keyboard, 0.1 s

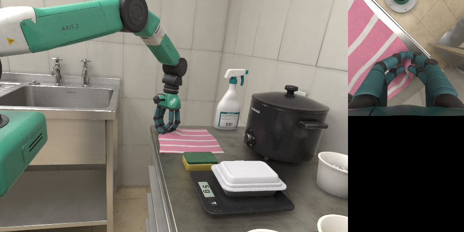R -9 339 856, -8 99 -11, -81 0 58, 0, tips 18 -6 148, 18 6 148, -18 12 146, -18 -12 146. Camera 357, 3 31 95, 100 -8 0

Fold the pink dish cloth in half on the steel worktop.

> thumb 0 11 -9 index 0 -14 -16 middle 0 -14 -13 ring 0 14 -12
